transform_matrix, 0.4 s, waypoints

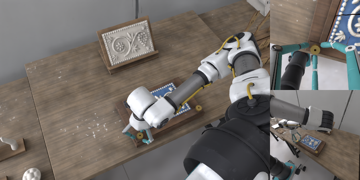R 313 -176 60, 0 0 -100, -51 -86 0, 37, tips 0 -25 199, 22 12 199, -22 13 199. Base. Camera 51 97 997, 40 -37 -84, -68 -73 0
matrix: 0.860 -0.511 0.002 0.313 -0.511 -0.860 0.002 -0.176 0.001 -0.002 -1.000 0.060; gripper: 0.037; thumb: 0.000 -0.025 0.199; index: 0.022 0.012 0.199; middle: -0.022 0.013 0.199
base: 0.000 0.000 0.000

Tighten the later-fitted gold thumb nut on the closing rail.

matrix: 0.929 -0.370 0.001 0.313 -0.370 -0.929 0.003 -0.177 -0.001 -0.003 -1.000 0.060; index: 0.021 0.012 0.199
